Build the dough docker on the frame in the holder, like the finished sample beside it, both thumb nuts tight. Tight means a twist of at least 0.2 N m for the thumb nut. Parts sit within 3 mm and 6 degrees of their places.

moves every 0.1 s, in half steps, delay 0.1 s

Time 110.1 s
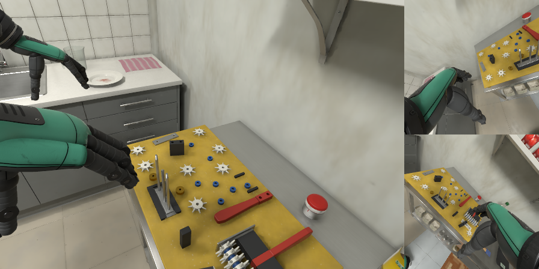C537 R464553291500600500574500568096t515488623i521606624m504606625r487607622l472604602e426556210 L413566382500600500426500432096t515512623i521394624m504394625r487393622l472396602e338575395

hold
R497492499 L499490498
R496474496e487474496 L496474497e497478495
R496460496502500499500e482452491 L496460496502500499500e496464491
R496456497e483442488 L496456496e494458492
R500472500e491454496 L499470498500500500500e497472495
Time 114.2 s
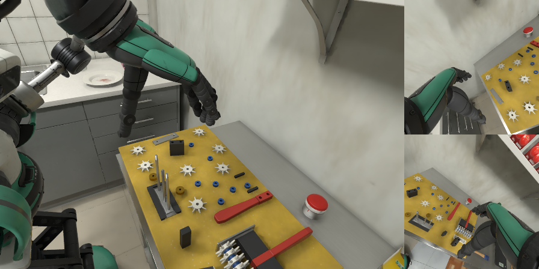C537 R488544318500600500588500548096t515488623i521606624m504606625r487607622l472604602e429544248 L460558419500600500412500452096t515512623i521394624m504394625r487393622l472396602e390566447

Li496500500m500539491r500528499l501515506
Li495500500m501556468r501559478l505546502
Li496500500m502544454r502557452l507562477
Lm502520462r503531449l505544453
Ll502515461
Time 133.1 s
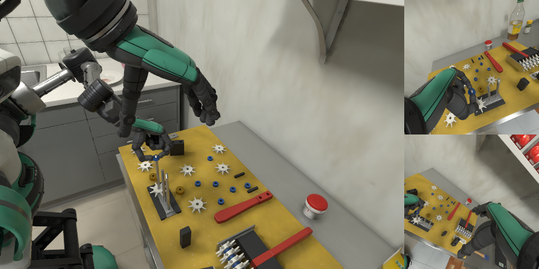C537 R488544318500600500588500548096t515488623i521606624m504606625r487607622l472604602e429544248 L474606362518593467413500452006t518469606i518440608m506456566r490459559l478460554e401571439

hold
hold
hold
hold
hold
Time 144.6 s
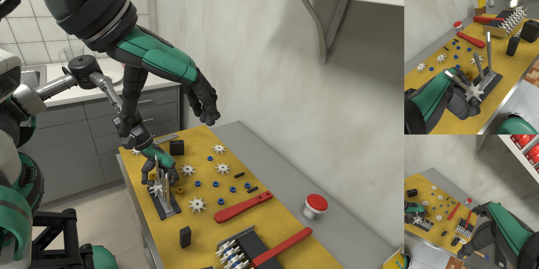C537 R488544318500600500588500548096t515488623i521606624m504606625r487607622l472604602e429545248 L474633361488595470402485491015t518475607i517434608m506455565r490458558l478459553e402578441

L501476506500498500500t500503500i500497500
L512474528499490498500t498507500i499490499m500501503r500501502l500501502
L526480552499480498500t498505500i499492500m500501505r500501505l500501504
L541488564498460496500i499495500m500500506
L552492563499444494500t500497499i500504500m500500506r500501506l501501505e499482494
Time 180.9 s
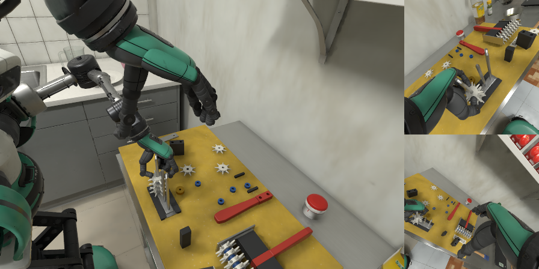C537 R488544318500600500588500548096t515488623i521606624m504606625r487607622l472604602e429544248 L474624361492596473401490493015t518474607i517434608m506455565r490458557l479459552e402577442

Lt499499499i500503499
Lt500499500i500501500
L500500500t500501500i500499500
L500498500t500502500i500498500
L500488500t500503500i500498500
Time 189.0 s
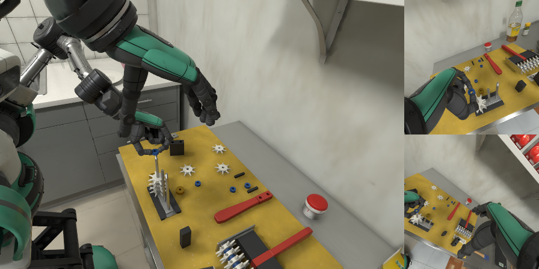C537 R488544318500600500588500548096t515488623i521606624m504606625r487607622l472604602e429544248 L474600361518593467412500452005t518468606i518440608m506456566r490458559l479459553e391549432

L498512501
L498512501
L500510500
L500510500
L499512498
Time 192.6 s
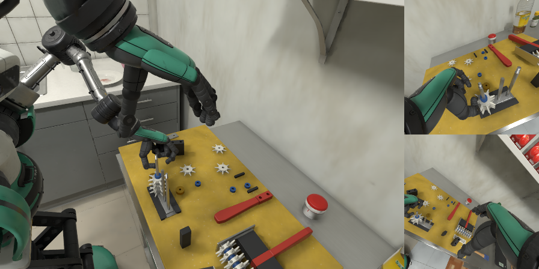C537 R488544318500600500588500548096t515488623i521606624m504606625r487607622l472604602e429544248 L477619371518593468413500451020t518478607i517430608m506456569r490459561l478459555e392555437

L579518586500486500500m500500503l500500502e517528507
L584522583499484498500t500501500r500500502e526528498
L588524581501482497500r500500502
L589526578502484499500l501501501
L588526577502484499500r500501501e544538480
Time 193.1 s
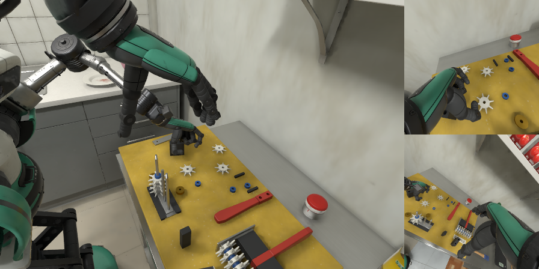C537 R488544318500600500588500548096t515488623i521606624m504606625r487607622l472604602e429544248 L498624394522593470420499440030t516484607i516422607m506456574r490459564l478460558e396562439

L582528570499486498500r500501501e542536477
L572526562501488497500l500501501
L553522547501492497500
L538518530
L522512518501496497500
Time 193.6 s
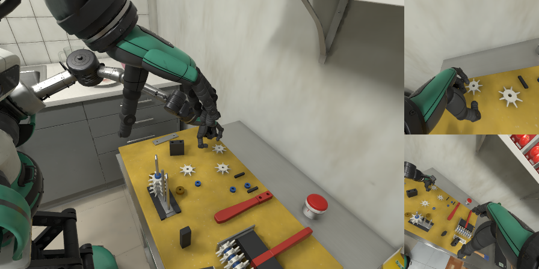C537 R488544318500600500588500548096t515488623i521606624m504606625r487607622l472604602e429544248 L517631411525593472427499432030t516484607i516422607m506456574r490460566l478461560e407572434

L513508507
hold
L500500500500500500500
hold
hold
L514520502
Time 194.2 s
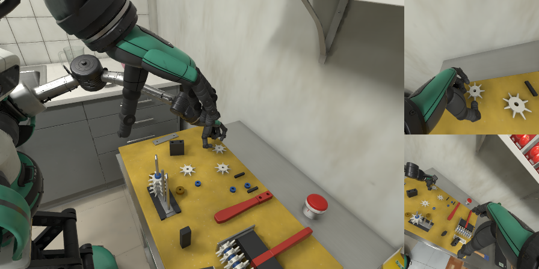C537 R488544318500600500588500548096t515488623i521606624m504606625r487607622l472604602e429544248 L521633414526593473428500431030t516484607i516422607m506456574r490460566l478461560e409575433

L526536503
L521536498
L509522500t500498499i500502500
L500512500t500495499i500505500
L498506501
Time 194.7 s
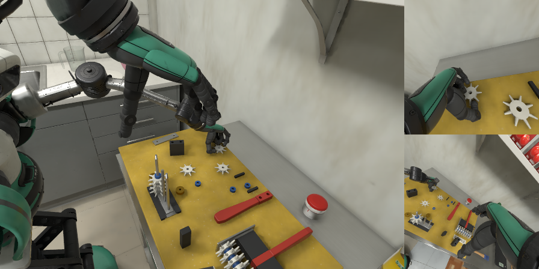C537 R489545318500600500588500548096t515488623i521606624m504606625r487607622l472604602e429544248 L525639414526593473428500431029t516483607i516423607m506456574r490460566l478461560e412580430

L499504498t501496500i501505500
Li500505500
Lt500498500i500505500
Lt500498500i501504500
Lt499499500i500502500
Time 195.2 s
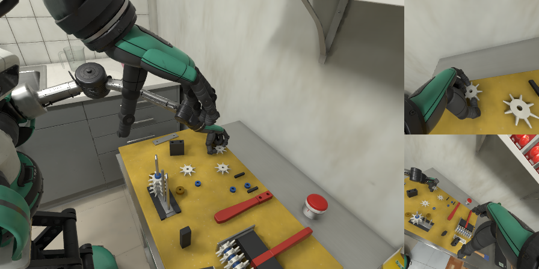C537 R488544318500600500588500548096t515488623i521606624m504606625r487607622l472604602e429544248 L525640414526593473428500431020t517479606i517431607m506456574r490460566l478461560e412581430

Lt499498500i500502499m500500499l501500499
Lt500495499i501505498m500500497r500500497l501499498
Lt500493498i501507497l501499497
Lm500500497r500500497
L501500502t500493499i501508498m500500497r500500497l501500498
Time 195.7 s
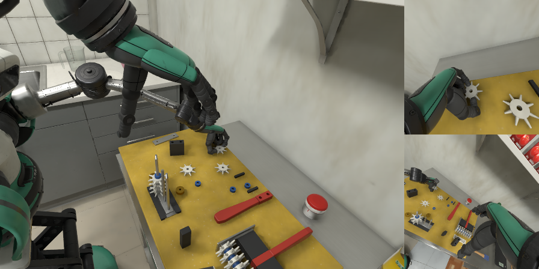C537 R488544318500600500588500548096t515488623i521606624m504606625r487607622l472604602e429544248 L525640414526593473428500431017t517476606i517432607m506456571r490460563l479460557e412581430

L500494500m500500497r500500497l500500498
L497484499t500493498m500500497r500500497l500500498
L488462490m500500497r500500497l500500498e490468503
L476442479t500496499i500504499m500500497l500499498
L460430460501500502500m500500497r500499498l500499498
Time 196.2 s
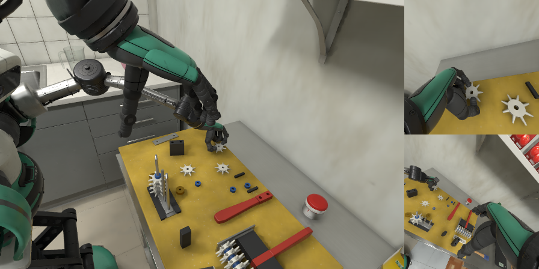C537 R489545318500600500588500548096t515488623i521606624m504606625r487607622l472604602e429544248 L523635413526593473428500431015t517475606i517434607m506456566r490460559l479460554e411578430

L446424446500500504500i501505499m500499498
L437428433499500507500t500495498i501506498m500499498r500499498l500499498
L432434427500498509500e472442494
L430440423500498509500t500494497i501507497r500499499e476444488
L429442421500498509500t500493497i501508496r500498499e477448485
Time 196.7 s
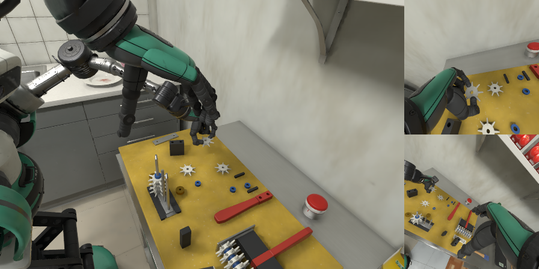C537 R488544318500600500588500548096t515488623i521606624m504606625r487607622l472604602e429545248 L508617397523594474429497430015t517474607i517434608m506455563r490459557l478459551e404564432

L426444421500498509500e479454481
L425444417501500511500e480456479
L422448416501500511500e483460475
L422452416500500509500e484460472
L426464421499498507500e486466471
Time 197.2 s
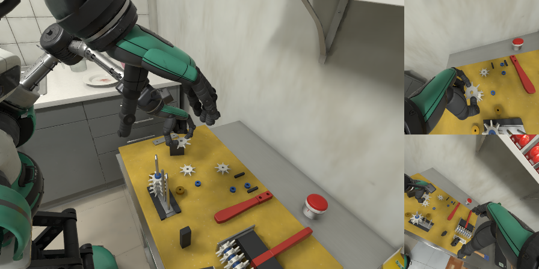C537 R488544318500600500588500548096t515488623i521606624m504606625r487607622l472604602e429544248 L488603377516595475431493428015t517474607i517434608m506455563r490457556l478459551e398551427

L435470430499498507500e488470472
L450484445
L465496462
L479504477t500494497i501507497r499500500
L490504489t500497498i501505498
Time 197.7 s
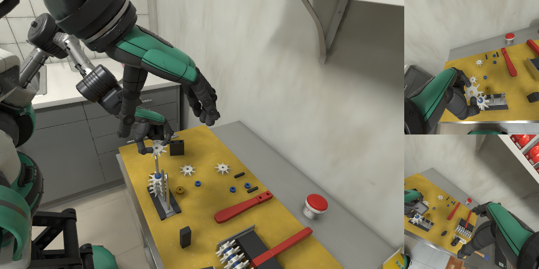C537 R488544318500600500588500548096t515488623i521606624m504606625r487607622l472604602e429544248 L475598362514596475432491428015t517474607i517434608m506455563r490457556l478459551e395544421

L496502496499502503500t500498498i501504498r500500501
Lm500500501l501500501
hold
Lm500501502r500501501
hold
L503502501495500498500
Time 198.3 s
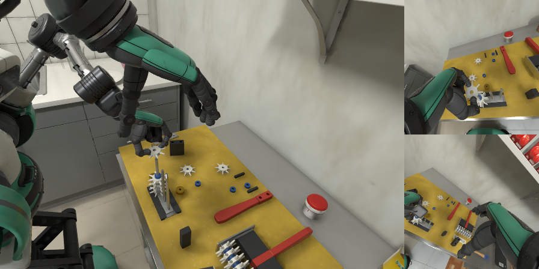C537 R488544318500600500588500548096t515488623i521606624m504606625r487607622l472604602e429544248 L474599361512596474431489428014t517474607i518434607m506456565r490458557l479459552e395544421

L504504503490500498500
L502506504
L501504502496500500500
L500506500
L500508500
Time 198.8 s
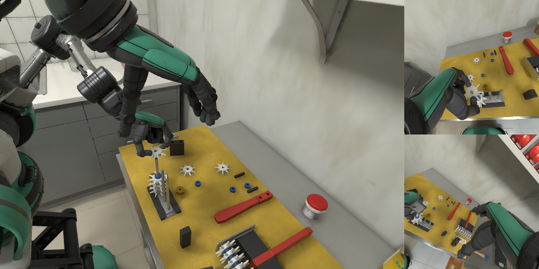C537 R488544318500600500588500548096t515488623i521606624m504606625r487607622l472604602e429544248 L474600361513594469431486429014t517474607i518434607m506456565r490458558l479459552e395546423

L498510501
L498512501
L500512500
L500510500
L500510500
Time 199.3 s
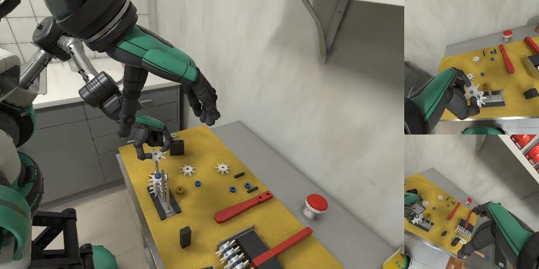C537 R488544318500600500588500548096t515488623i521606624m504606625r487607622l472604602e429544248 L474603361513594469431486429014t517474607i518434607m506456565r490458558l479459552e396546424

L500510500
L500510500
L500510500
L500510500
L500506500
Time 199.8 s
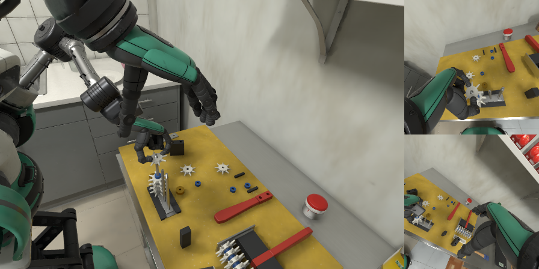C537 R488544318500600500588500548096t515488623i521606624m504606625r487607622l472604602e429544248 L474606361513594469431486429014t517474607i518434607m506456565r490458558l479459552e396547424

L500502500
hold
hold
L500516500502498499500e501496493
L500532500502496499500e504500491
L500542500500494500500e510506493
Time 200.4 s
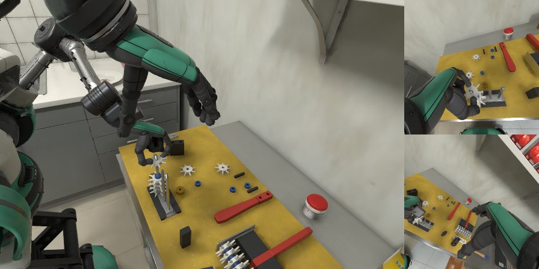C537 R488544318500600500588500548096t515488623i521606624m504606625r487607622l472604602e429544248 L474609361513594470432487428014t517474607i518434607m506456565r490458558l479459552e397547423

L500544500498494501500e513508494
L500540500500494500500e511506495
L498532501
L498522501500496500500
L500512500
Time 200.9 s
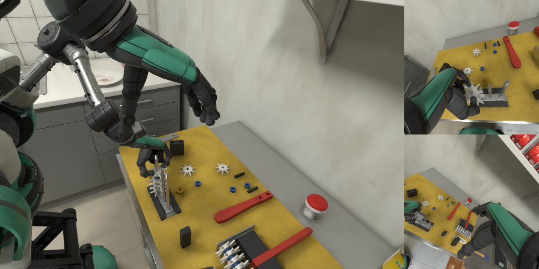C537 R488544318500600500588500548096t515488623i521606624m504606625r487607622l472604602e429544248 L474619361515594470435487425014t517474607i518434607m506456565r490458558l479459552e399549422

hold
hold
L500500500
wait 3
Lt500499499i500502499
Lt500501500i500501500
Li500499500
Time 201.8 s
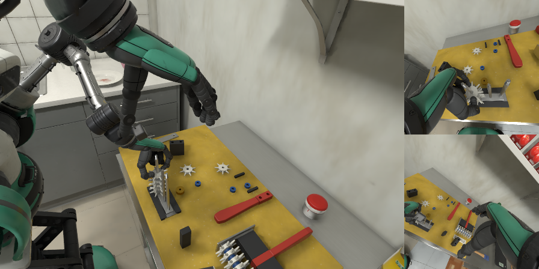C537 R488544318500600500588500548096t515488623i521606624m504606625r487607622l472604602e429544248 L474620361515594470436486424014t517474607i518434607m506456565r490458558l479459552e400549422

L500498500t500502500i500498500
L500486500t500503500i500497500
L496474502500502500500i500497500
L488460515501512497500t498507500i499492500m500500503r500501502l500501501
L484454530502526495500t499505500m500500506r500503503l500501503
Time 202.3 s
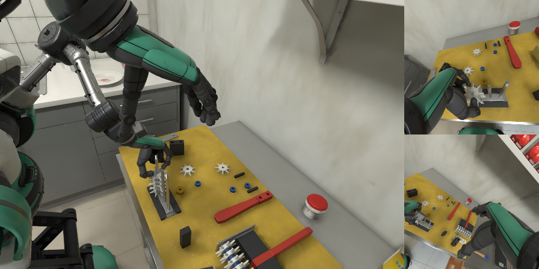C537 R488544318500600500588500548096t515488623i521606624m504606625r487607622l472604602e429544248 L474617361515594470436486425019t517478607i518431608m506456565r490458558l479459552e399549422

L505458540502542490500m500500506r500501506l500501503e457508562
L532470542501556488500t501497500i500504500m500500506r500500507l500501506e470528564
L559494533500564487500t500495500e495550556
L578518521500566487500t500495500i500505500e519566542
L587548512498554487500i500503500e539574523
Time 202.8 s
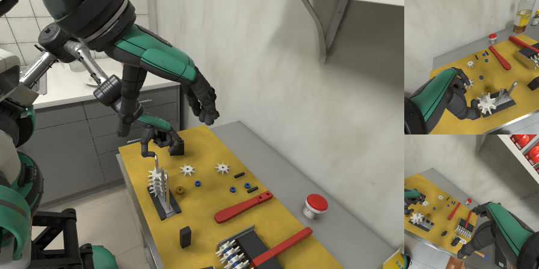C537 R488544318500600500588500548096t515488623i521606624m504606625r487607622l472604602e429544248 L479609370510594466410494456023t517480607i517428608m506456574r490460566l478461558e392554437

L586568506497538490500e547572505
L571580502497520495500i500501500e546558490
L551580499t500500499i500502499
L530566498499500498500t501495498i501506498m500500498r500500498l501500499
L514550497t500499500i500501500m500501500r500500499l501500500
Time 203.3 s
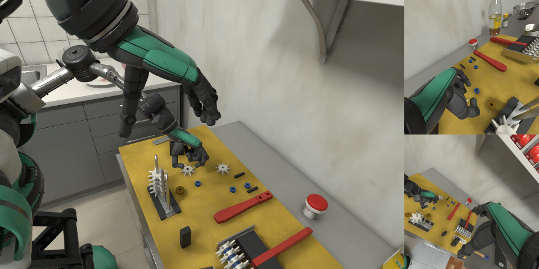C537 R488544318500600500588500548096t515488623i521606624m504606625r487607622l472604602e429545248 L498625372505593463401499486018t516477607i517431607m506456574r490459566l478461559e403570437

L504530498i500498501m500500501r500501500
L502516499t500501501m500500501r500500501
hold
hold
hold
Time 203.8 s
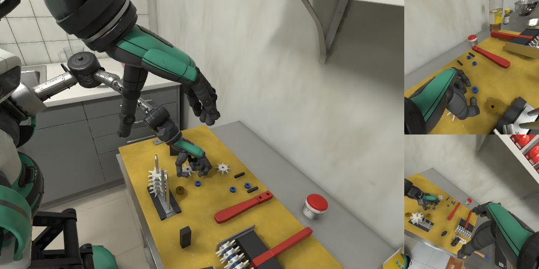C537 R488544318500600500588500548096t515488623i521606624m504606625r487607622l472604602e429544248 L500633372505593463401500485016t517475607i517431608m506457574r490460566l479461559e405574436

L515518495
L528534488
L521534489
L509522496t501497500i500503500
L500512500t501495500i500505500
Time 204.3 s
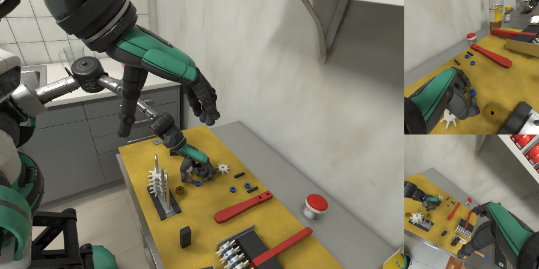C537 R488544318500600500588500548096t515488623i521606624m504606625r487607622l472604602e429545248 L504638370505593463401499485016t517475607i517431608m506457574r490460566l479461559e409577434

L498508501i500505500
Li501505500
L500504500i501505500
Lt499498500i500505500
Lt499497500i500505500
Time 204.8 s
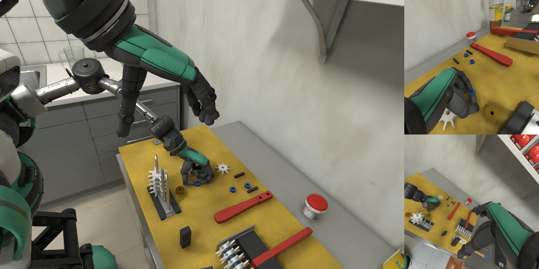C537 R488544318500600500588500548096t515488623i521606624m504606625r487607622l472604602e429544248 L504640370505593463401500485008t518470606i518438608m506457574r490460566l479461559e409578434

L500504500t500500499i500501499
Lt500498498i501503498m500500498r500500498l500500499
Lt500495498i501505497m500500497r500500497l500500497
Lm500500497
L499496498t500495498i501506498m500500497r500500497l500500498
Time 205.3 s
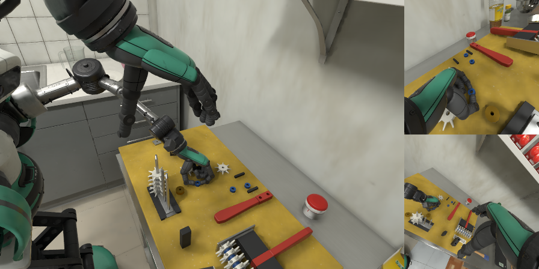C537 R488544318500600500588500548096t515488623i521606624m504606625r487607622l472604602e429545248 L504640370506593463401500485006t518469606i518440607m506457572r490460564l479460558e409578433

L499484498m500500497r500500497l501500498e498486496
L498458496500496500500t500497498m500500497l501499498
L493432495500488500500t500499499i501504498m500500497r500500497l500499498
L481414494500478500500i500504498m500500497l500500498
L471402492500468500500m500499498r499499498l500499499e476430488
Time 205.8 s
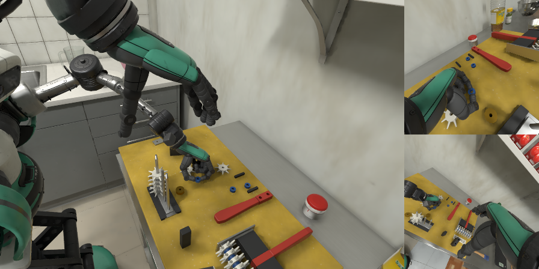C537 R488544318500600500588500548096t515488623i521606624m504606625r487607622l472604602e429544248 L503632369507593463402500481005t518468606i519439608m506457567r491460560l479460554e408574433

L462394488500464500500e469420482
L453394483500464500500t500498499i501505498m500499499l500499499e469424478
L443400480501474502500t500497498i501506497m500500498r500499499e465436484
L433412478501486502500m500500498r500499498l500500499e460448496
L424438478t499496498i501507497l500500499e458460505
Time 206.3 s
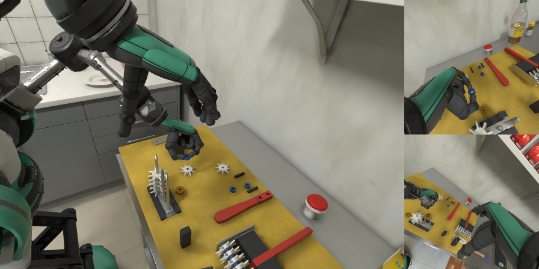C537 R488544318500600500588500548096t515488623i521606624m504606625r487607622l472604602e429544248 L493606366518593466411500454006t518468606i518440608m506455565r490459558l478459552e400555429

L423464481r500499498
L436492483t500496498
L455508487r500499499l500500499
L476514492
L487512497t500497498i501506497m500499499
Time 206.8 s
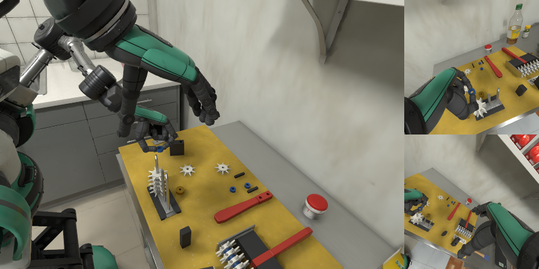C537 R488544318500600500588500548096t515488623i521606624m504606625r487607622l472604602e429544248 L476598361518593467412500452005t518468606i518440608m506456563r490457556l478458551e391549432

L495506498t500499499i501504498
Lm500500501r500500502l501500501
Lm500501503r500501502l501501502
Lt499500499m500501503r500501503l501501502
Ll500501502
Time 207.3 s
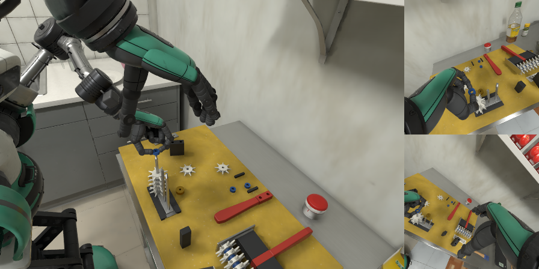C537 R488544318500600500588500548096t515488623i521606624m504606625r487607622l472604602e429544248 L475600361518593467412500452006t518468606i518440608m506455564r490458557l478459552e391549432

L499500503
hold
L499504503
L498510501
L498512501
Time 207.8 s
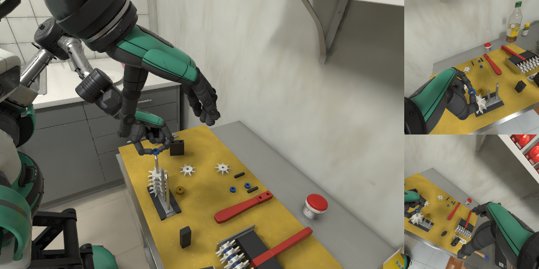C537 R488544318500600500588500548096t515488623i521606624m504606625r487607622l472604602e429544248 L475600361518593467412500453006t518469606i518440608m506456566r490458559l478460554e391549433

L498512501
L498512501
L499510503
L501510502
L500512500e500496496
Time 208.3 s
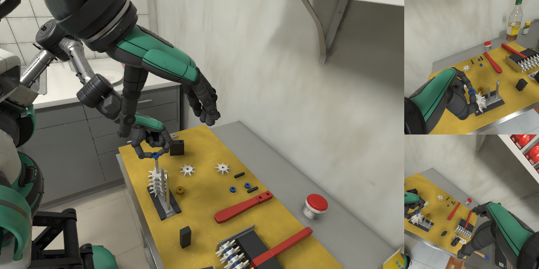C537 R488544318500600500588500548096t515488623i521606624m504606625r487607622l472604602e429544248 L474603362518593467412500453006t518469606i518440608m506456566r490458559l478460554e391550433

L500512500
L499510498
L500512500
L500510500
hold
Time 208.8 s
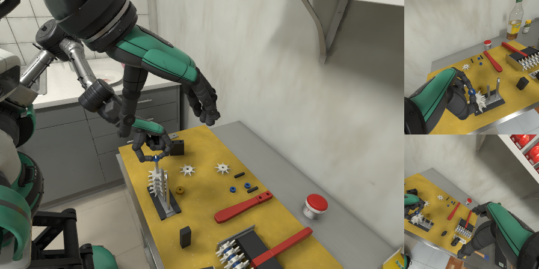C537 R488544318500600500588500548096t515488623i521606624m504606625r487607622l472604602e429544248 L474606362518593467412500453006t518469606i518440608m506456566r490458559l478460554e392550433

hold
hold
L498516501
L498532501
L498540501
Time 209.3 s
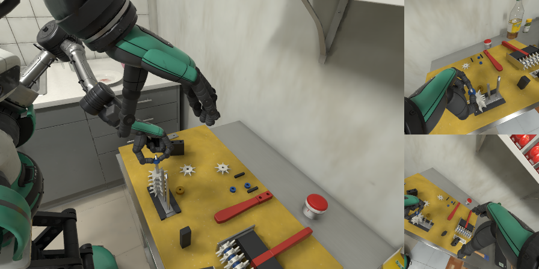C537 R488544318500600500588500548096t515488623i521606624m504606625r487607622l472604602e429544248 L474609362518593467412500453006t518469606i518440608m506456566r490458559l478460554e392550433

L500536500t500498499m500500501
L500530500i500503498
L499522498
L497516499
L498510501e500496496
